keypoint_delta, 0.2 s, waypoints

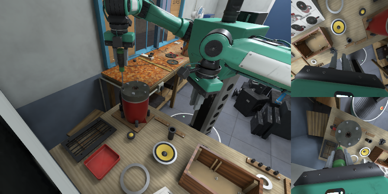R -97 235 549, -1 100 0, 99 1 -11, 29. L 189 305 362, 0 100 0, -26 0 97, 15. Base. Camera 602, 2 61 79, 100 -4 0

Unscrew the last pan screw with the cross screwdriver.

R498504499532500489472499514 L500500500 B500500500
